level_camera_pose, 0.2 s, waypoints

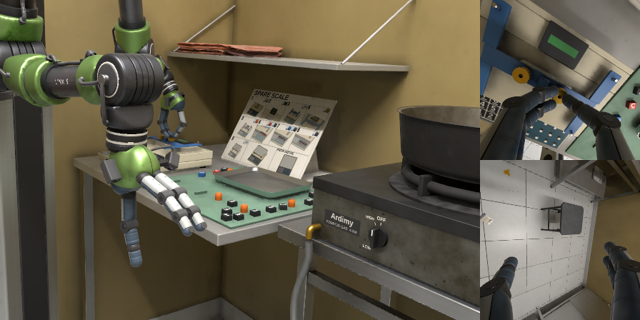R -99 275 691, 45 81 -38, 62 -58 -53, 126, tips 0 -75 146, 12 74 147, -12 74 147. L -224 311 1785, 0 100 1, 91 0 -42, 6, tips 0 12 143, 12 -11 145, -12 -12 146. Base. Camera 423, 1 21 98, 100 -5 0
R475569423545581462562442447126t500500500i500500500m500500500 L444578696500600501591500458006t500500500i500500500m500500500 B500500500

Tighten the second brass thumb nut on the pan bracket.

L444577697500600500598500482018t500507502i500493502m500495501
